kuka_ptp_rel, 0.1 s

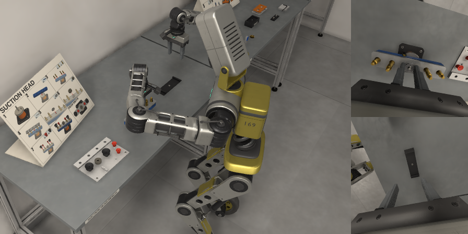R joints 107 70 -78 117 -70 112 -17, 341 -298 1053, 0 0 -100, 93 -37 0, 60. L joints 98 15 -92 93 97 -90 56, 424 6 939, 1 0 -100, 36 93 0, 23. Torso joints 354. Base. Camera 3 1228 2118, 15 -71 -69, -97 -25 5

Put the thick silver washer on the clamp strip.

L: PTP_REL {A1 -0.05, A2 -0.04, A3 -0.04, A4 -0.02, A5 -0.05, A6 0.04, A7 0.01}
L: GRIP(13.5)
